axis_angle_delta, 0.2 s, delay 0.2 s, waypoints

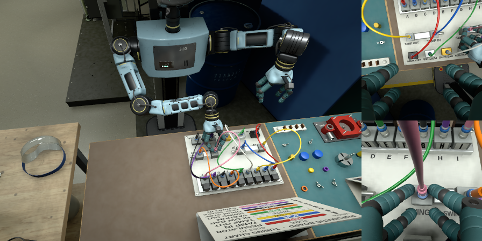R 503 128 925, 61 4 -79, 4 -100 -2, 16, tips 19 -16 131, 19 16 131, -19 18 131, -19 -15 131. L 450 321 1178, 12 -2 -99, -14 -99 1, 60, tips 19 38 131, 19 -38 131, -19 -38 131, -19 38 131. Base. Camera 928 -121 1786, -56 11 -82, 16 99 3

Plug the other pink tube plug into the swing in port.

right position: -1.2 -0.1 1.5; rotation: 0.64 0.73 0.24 0.1; gripper: 1.8; thumb: 0.0 0.0 0.0; index: 0.0 0.2 0.0; middle: 0.0 0.4 0.1; ring: 0.0 -0.1 0.0
left position: 0.0 0.0 0.0; rotation: 0.88 -0.46 0.09 0.4; gripper: 6.0; thumb: 0.0 0.0 0.0; index: 0.0 0.0 0.0; middle: 0.0 0.0 0.0; ring: 0.0 0.0 0.0
base: 0.0 0.0 0.0
